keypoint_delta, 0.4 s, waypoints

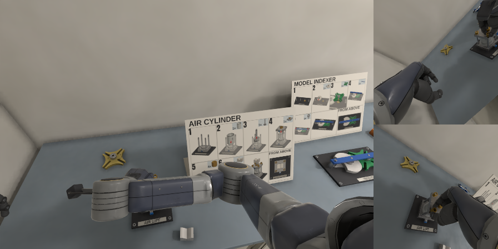R -152 544 279, 0 100 0, 5 0 100, 2, tips 14 35 124, 16 60 125, 7 45 63, -10 42 56, -22 41 51. L -428 440 161, 0 100 1, -4 1 -100, 12, tips 15 -28 124, 15 -66 125, 7 -44 74, -10 -40 66, -21 -39 60. Base. Head -18 42. Camera 673, 0 67 74, 100 0 0

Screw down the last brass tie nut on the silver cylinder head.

R500500500520499500483499500t500496500i499504500m500500500r501499501l501499501 L501500500499500496499500505t500500500i501500500m500501500r500500500l501500499 B500500500 E501500
